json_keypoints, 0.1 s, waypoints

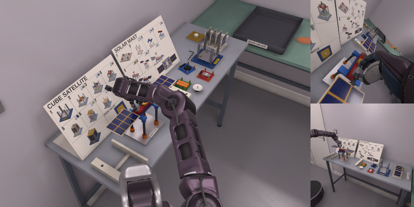R 653 -237 209, -1 2 -100, 51 -86 -2, 15, tips 14 26 104, 21 53 105, 6 53 105, -9 36 47, -18 35 43. Base. Camera -156 75 1099, 63 -31 -71, -44 -90 0
{"arm": {"points": [654.3, -239.4, 329.1, 644.3, -222.0, 209.5, 661.9, -251.7, 208.7], "thumb": [13.5, 25.9, 103.9], "index": [20.8, 52.9, 105.3], "middle": [5.7, 53.2, 104.7], "ring": [-8.9, 36.4, 46.8], "little": [-18.3, 34.7, 42.9]}, "base": [0.0, 0.0, 0.000]}

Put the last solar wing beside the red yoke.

{"arm": {"points": [654.6, -239.7, 316.0, 648.2, -228.2, 196.3, 658.5, -245.6, 195.8], "thumb": [16.2, 48.6, 94.3], "index": [18.7, 41.3, 101.3], "middle": [4.2, 43.0, 100.5], "ring": [-8.6, 36.2, 46.8], "little": [-17.9, 34.6, 43.0]}, "base": [0.0, 0.5, -0.001]}
